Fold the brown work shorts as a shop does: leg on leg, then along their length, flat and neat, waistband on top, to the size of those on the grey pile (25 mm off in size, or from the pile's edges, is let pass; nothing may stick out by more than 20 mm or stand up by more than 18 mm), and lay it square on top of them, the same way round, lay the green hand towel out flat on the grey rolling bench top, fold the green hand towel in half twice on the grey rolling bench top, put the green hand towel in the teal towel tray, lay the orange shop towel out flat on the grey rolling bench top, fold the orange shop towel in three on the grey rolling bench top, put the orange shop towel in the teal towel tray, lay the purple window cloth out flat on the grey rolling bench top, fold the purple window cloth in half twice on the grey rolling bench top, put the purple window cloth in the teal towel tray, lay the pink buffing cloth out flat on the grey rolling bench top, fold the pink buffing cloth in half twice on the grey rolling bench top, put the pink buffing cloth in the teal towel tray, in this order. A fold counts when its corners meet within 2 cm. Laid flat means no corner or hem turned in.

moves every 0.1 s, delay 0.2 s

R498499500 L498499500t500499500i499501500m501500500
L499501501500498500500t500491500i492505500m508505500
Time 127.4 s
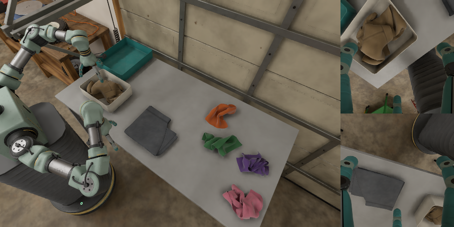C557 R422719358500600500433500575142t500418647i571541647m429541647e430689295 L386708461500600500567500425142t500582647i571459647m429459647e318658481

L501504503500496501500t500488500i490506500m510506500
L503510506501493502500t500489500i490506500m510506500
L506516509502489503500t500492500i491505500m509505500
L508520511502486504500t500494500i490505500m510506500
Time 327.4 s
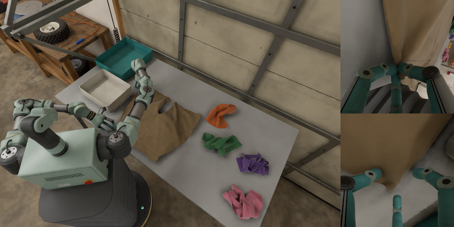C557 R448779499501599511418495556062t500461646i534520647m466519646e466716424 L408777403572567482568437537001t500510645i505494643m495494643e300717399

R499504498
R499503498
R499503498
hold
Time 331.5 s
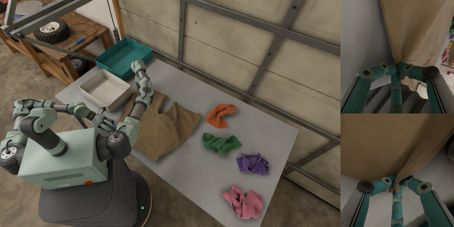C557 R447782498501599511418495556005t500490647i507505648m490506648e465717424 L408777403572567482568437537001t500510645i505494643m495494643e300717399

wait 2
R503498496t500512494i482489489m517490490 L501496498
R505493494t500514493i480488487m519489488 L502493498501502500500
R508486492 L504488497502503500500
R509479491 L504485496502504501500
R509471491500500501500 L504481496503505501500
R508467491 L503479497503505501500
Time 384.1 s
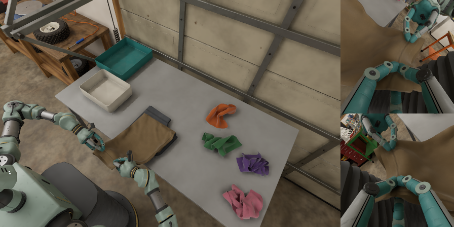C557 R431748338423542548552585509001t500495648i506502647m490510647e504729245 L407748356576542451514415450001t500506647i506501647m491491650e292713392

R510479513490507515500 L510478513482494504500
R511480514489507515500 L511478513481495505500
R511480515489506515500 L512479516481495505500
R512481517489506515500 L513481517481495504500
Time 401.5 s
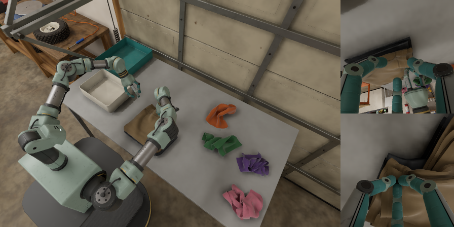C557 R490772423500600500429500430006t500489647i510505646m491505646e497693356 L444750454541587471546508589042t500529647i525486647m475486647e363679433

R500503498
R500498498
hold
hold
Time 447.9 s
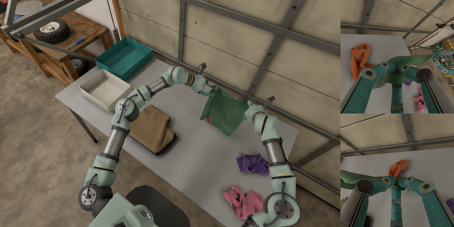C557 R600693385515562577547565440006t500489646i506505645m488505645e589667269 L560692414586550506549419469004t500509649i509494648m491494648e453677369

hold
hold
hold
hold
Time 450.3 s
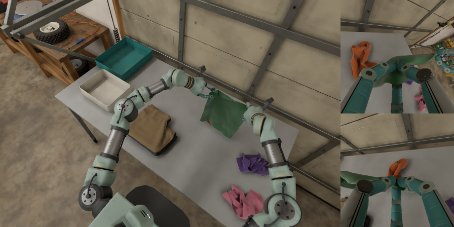C557 R599696384514563577546564439006t500489646i506505645m488505645e590669268 L559698413586551505550419470004t500509649i509494648m491494648e450679370

R484515477496499503500 L485518479497502503500
R481514475496499503500 L484514476497502503500
R481514474497499503500 L483512474497503502500
R481514475496499503500 L483512474497503502500
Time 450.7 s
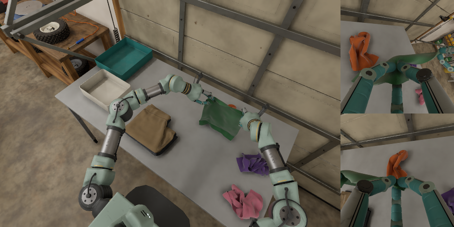C557 R594702377511567574545563437006t500489646i506505645m488505645e594669263 L554706407584554501552420472004t500509649i509494648m491494648e442681372

R483515475496498503500 L482514475497502503500
R483517476496498503500 L482515476497502503500
R483519477496499504500 L482517476497502503500e483501501
R482521476496499504500 L482520476497503503500
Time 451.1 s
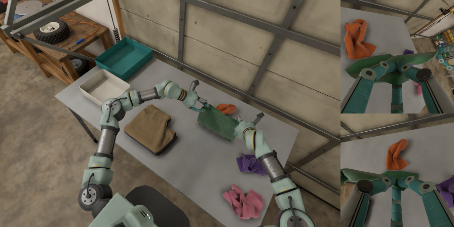C557 R587709368507570571544562435006t500489646i506505645m488505645e597670257 L548711398582557497554420473004t500509649i509494648m491494648e433682373

R483522474496499504500 L482523475497503503500
R483525473496498503500 L481524476497503503500
R483526474496498503500 L481524476497503503500
R483527475496499503500e505508492 L482524477497503503500
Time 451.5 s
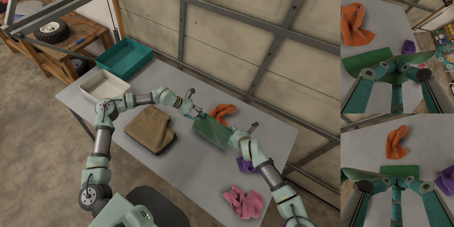C557 R581717359503574568542561432006t500489646i506505645m488505645e600672252 L541719389580559492556421474004t500509649i509494648m491494648e426683373

R485526476496499503500 L483525478497502503500
R485526476496499503500 L484526478497502503500
R486526477496499504500 L484525477498502503500
R485526477496499504500 L483526476497503503500
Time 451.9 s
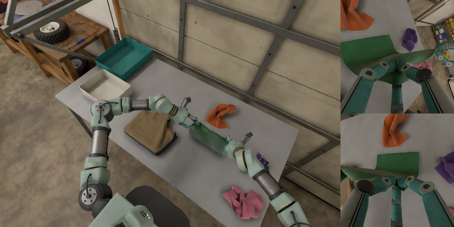C557 R576727351499577564541559430006t500489646i506505645m488505645e602675248 L535729381578562488558422475004t500509649i509494648m491494648e421687373

R484527477496498504500 L483525475497503503500
R483526477496498503500 L483526476497503504500
R482527476495499503500 L484525477497502504500
R482525478496499503500 L485524478497502503500
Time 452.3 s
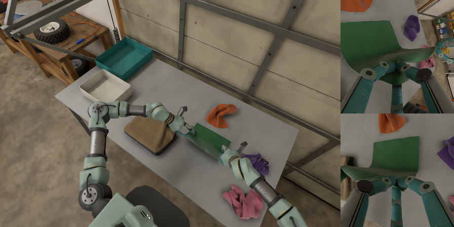C557 R570738343494580560539557428006t500489646i506505645m488505645e604680245 L529739373575564483560424476004t500509649i509494648m491494648e416690373

R483524479496499503500 L485523478497502503500e495507500
R484522481496499503500 L485521480498502502500
R485521481496499503500 L485518480498502502500
R484522480496499503500 L485519480497503503500
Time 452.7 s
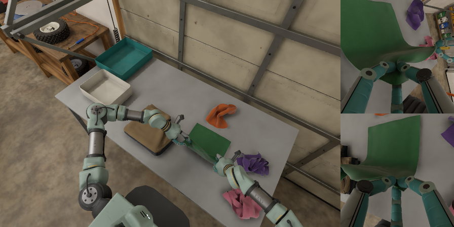C557 R564747335491583556538555425006t500489646i506506645m488505645e606684243 L524748365572566479562425477004t500509649i509494648m491494648e413692373

R484522480497498503500 L485519480497503503500
R485522479497499503500e502511498 L485519481497502503500
R486522480497499503500 L485519480498502503500
R486521480497499503500 L486519480498502503500
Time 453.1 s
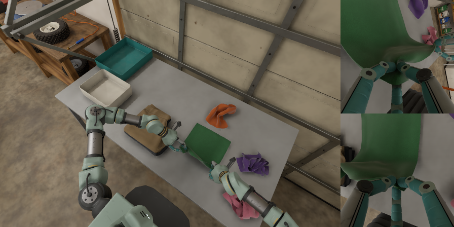C557 R559754329487584552537553424006t500489646i506506645m488505645e606687243 L519755359569568475564426478004t500509649i509494648m491494648e411694373

R485521480496499503500 L486520479498502503500
R485522480496499503500 L487519480497502502500
R485522481496499503500 L488519481497502502500
R486524481497499503500 L488519481497502503500
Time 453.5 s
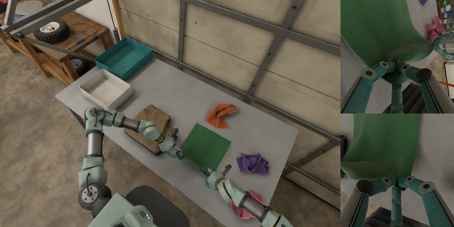C557 R553764321483586548536550422006t500489646i506506645m488505645e607693242 L514763351566569471566428478004t500509649i509494648m491494648e409697372

R486524481497499503500 L488519481497502503500
R487522482497499503500 L488518482498502503500
R488518484497499502500e500510502 L488517484498502502500e501506500
R490514486497499502500 L490513487498502502500
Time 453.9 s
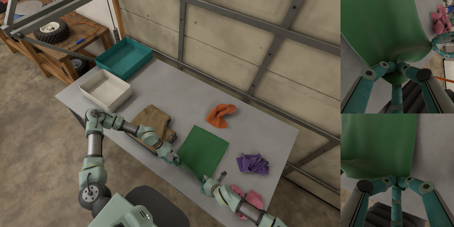C557 R548773314480587544535548420006t500489646i506506645m488505645e607700241 L510770344563570467568430480004t500509649i509494648m491494648e408701372

R493510489 L492509489
R496504493499499501500 L495503493
hold
L499499498
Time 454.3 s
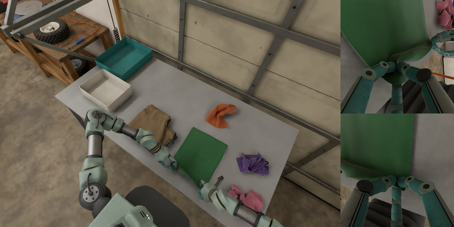C557 R546777310478588541535547419006t500489646i506506645m488505645e607702241 L507775341561571464569430480004t500509649i509494648m491494648e408702372

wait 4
L500499498
hold
hold
hold
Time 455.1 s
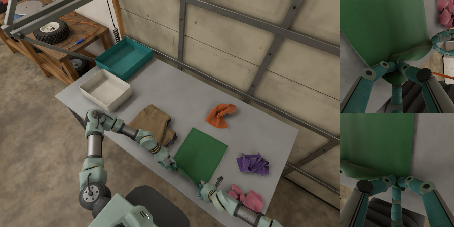C557 R545777310477588541536547419006t500489646i506506645m488505645e607702241 L506775340561571464569430480004t500509649i509494648m491494648e408702372

R499500498 L499499497
R497502496 L497500496
R496504493 L495502494
R495505492 L493504492
R496505492 L494503492
R497504494 L496502493
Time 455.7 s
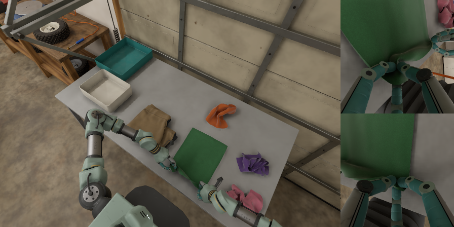C557 R545778309477588541536547419006t500489646i506506645m488505645e608704240 L505776339561571464569430480004t500509649i509494648m491494648e407702372

hold
R499500498 L499500497
hold
hold
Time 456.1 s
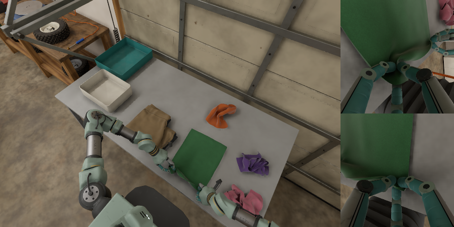C557 R544780307477588541536547419006t500489646i506506645m488505645e608705240 L504777338561571464569430480004t500509649i509494648m491494648e407703372

hold
Rt500507496i494494495m508497496 Lt500487492i486509491m513508491
Rt500496499i505501499m499502499 Lt500502496i499502496m500501496
Rt500483500i517508501m488509501 Lt500518498i514493499m486493498
Rt500480501i521511502m485511502 Lt500523498i519490499m481489499
Rt500483501i518510502m485509502 Lt500521499i520489500m481489500
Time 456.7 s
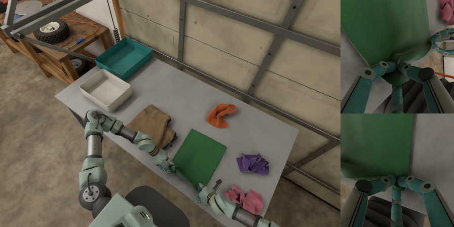C557 R544780307477588541536547419014t500484646i511507645m486508645e608705240 L504777337561571464569430480010t500513647i511494646m489494646e407703372

Rt500492500i510505501m492505501 Lt500510499i511494500m489494500
Ri506503501m497502500 Lt500503500i504498500m496498500
hold
hold
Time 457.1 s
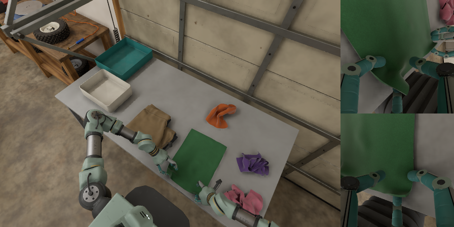C557 R544780307477588541536547419048t500467646i527515646m472517647e608705240 L504777337561571464569430480050t500533646i528484646m472484646e407703372

Ri503503500
hold
Ri503503500
Ri503503501
hold
L498499499
R499499497 L495499501
R498497495 L491499503
R497495493i501503501 L487498505
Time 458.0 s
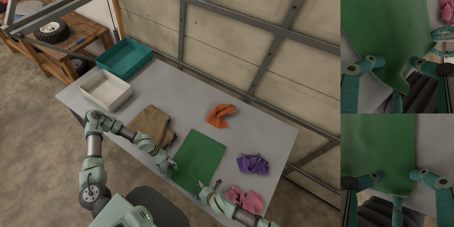C557 R544780307477588541536547419050t500467646i529516646m472517647e608705240 L504777338561571464569430480050t500533646i528484646m472484646e407703372

R498493492 L483496507500501500500
R500491491i500502501 L481493509
R503487490498500500500i499499500 L482489509501500503500
R506483492495500499500i498498500 L486486508503498508500
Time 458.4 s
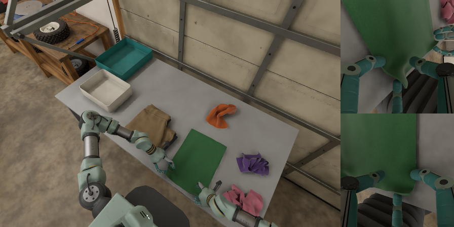C557 R543778304477588541536547419051t500467646i530519647m472517647e608704238 L498776340561571464569430479050t500533646i528484646m472484646e399703369

R509480494493500499500i498498499 L492482506505497512500
R510478496492499499500 L496480506505496514500
R511479496492499500500e499473501 L499479506505496513500e516471504
R510480497493499499500 L500479504504497511500
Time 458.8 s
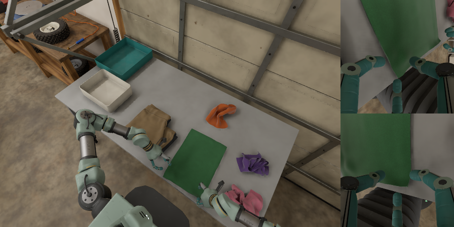C557 R546772302478591535536540416049t500467646i528517647m472517647e608697236 L494771344553579469577440479049t500533646i528484646m472484646e399696369

R509484497495500499500 L501482503503498508500
R507487498497500499500 L501486502502499506500
R505491499498500500500 L501491501501499504500
hold
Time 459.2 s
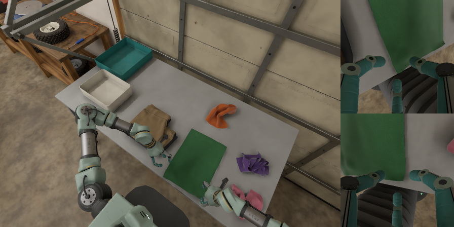C557 R550766301479594528537534414049t500467646i528517646m472517647e608689236 L494765346544586474584450479049t500533646i528484646m472484646e403688370

hold
hold
R498499500499502500500 L500498497500497501500
R497499500498505500500 L500498495500494503500
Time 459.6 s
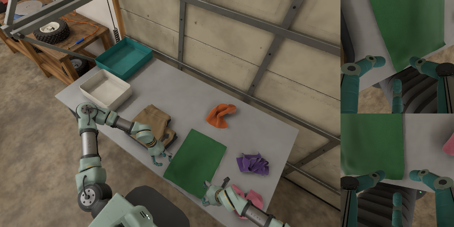C557 R551765301479594527537533413049t500467646i528517646m472517647e608688235 L494764346542587474585452480049t500533646i528484646m472484646e404687370

R495499500496509500500 L501499491500489505500
R494499499495512500500 L501500489499486507500
R493500499494514500500 L502501487498483509500e522491503
R493501500494516500500 L502501487498481511500
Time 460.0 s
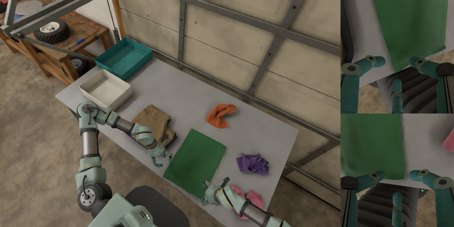C557 R549765301481595525529529409049t500467646i528517646m472517647e607688239 L494764344541589478590457490049t500533646i528484646m472484646e407685371

R493503501493517500500 L503502486498479511500
R494503501493517499500e495498521 L502503486498479511500
R494504500493517499500 L501504487498479511500
R494504500493517499500 L500504487498479511500
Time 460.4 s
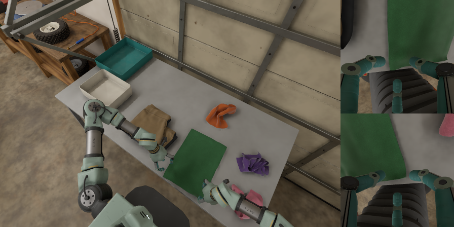C557 R547766302486597520509521403049t500467646i528517646m472517647e606689245 L495765339533593485594469514049t500533646i528484646m472484646e416682372

R494505500493517500500 L501504487498479511500
R495505500493517500500 L501505488498479511500
R494505499493517500500 L502506488498479511500
R494504499494516500500 L502506489498479511500
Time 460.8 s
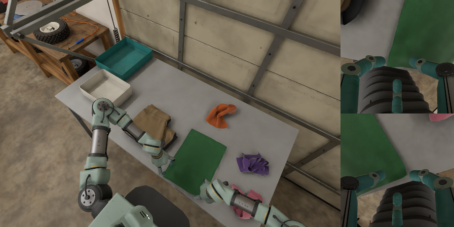C557 R545768302490599514488513402049t500467646i528517646m472517647e604689252 L495767335523597490590483540049t500533646i528484646m472484646e426682373

R493504499494515499500 L502507489500479510500
R493505499495514498500 L502506489501479509500e531501498
R492506499495514497500 L502507488503479508500
R493507499495513496500 L502508487503478508500
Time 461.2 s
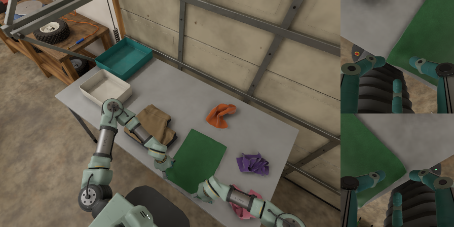C557 R543770302493599508469505405049t500467646i528517646m472517647e601691258 L496770332512599493578495563049t500533646i528484646m472484646e437683373

R494509499494513496500 L501510489503478508500
R495511499495512497500 L501511492503479508500
R497515500496509498500 L501514495502485506500
R498517500498505499500 L502516497501491504500
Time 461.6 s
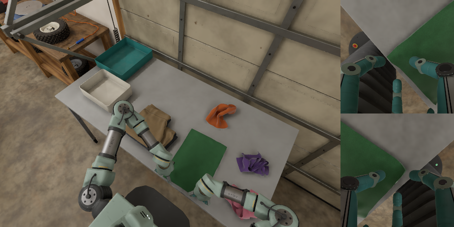C557 R541774301498600502453501412049t500467646i528517646m472517647e598693264 L496774328503600499558499581049t500533646i528484646m472484646e448686372

R500516500e498508505 L500516499
R500511499500501500500 L499512500
R500506499 L498506499
hold
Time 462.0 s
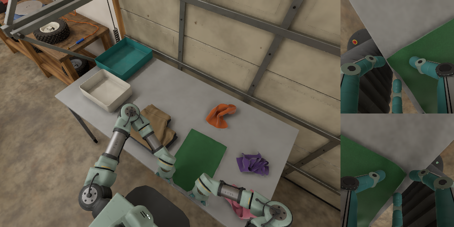C557 R541779301499600499449499414049t500467646i528517646m472517647e597697266 L497779328499600500551501586049t500533646i528484646m472484646e452689372

hold
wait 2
R499500499502500499500 L499501499502500499500
R499502499503500498500 L499502499504500498500
R499504498505500497500 L498504498505500497500
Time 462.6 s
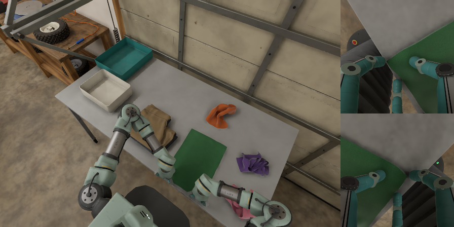C557 R541781301499600500449499414049t500467646i528517646m472517647e597697267 L497780328499600500552500586049t500533646i528484646m472484646e452691372

R499504498504500497500 L499504498504500497500
R499503498503500498500 L499503498503500498500
R499502499 L499502499
Lt500499500
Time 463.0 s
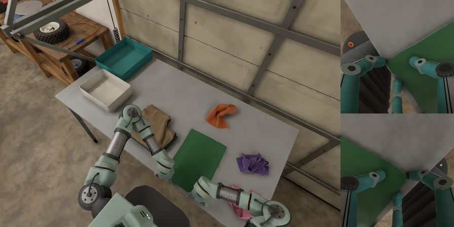C557 R541782301502600505449505414049t500467646i528517646m472517647e597698267 L497782328502600505552495586049t500533646i528484646m472484646e453692371

hold
R499501500i500500501
Rm500500501
Li500499501
Lm499499501
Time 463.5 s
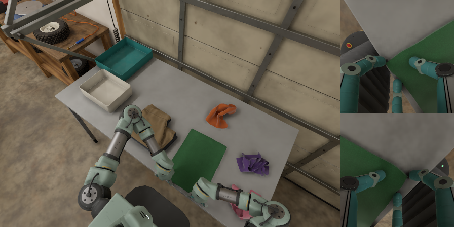C557 R541782301503600505449506414049t500467646i528516646m472516646e597698267 L497782328503600506552493585049t500532646i528484646m472484646e454692371

R500501499m499500500
Rt500501500
hold
Rt500504500i497498500m503498500 Lt500496500i496502500m503501501
Rt500505500i496497500m504498500 Lm504502500
Rm504498500 Lt500495500i495502500
R499500500t500505500i496497500m504498500 L499500500t500495500i496503500m504502500
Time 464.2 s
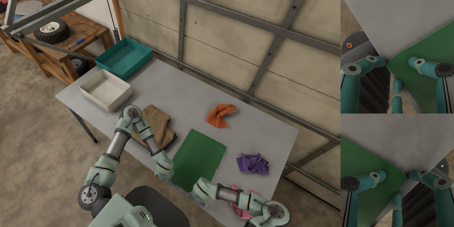C557 R541782301503600505449506414046t500469646i527516647m473516646e597698267 L497782328503600506552493585046t500530646i527485647m472484647e454692371

Rt500505500i496498500m504498500 Lt500495500i496502500m504502500
Rt500505500i496498500m504498500 Lt500495500i496503500m504502500
R499501499t500505500i496498500m504498500 L499501499t500495500i496503500m504502500
Rt500505500i496498500m504498500 Lt500495500i496502500m504502500
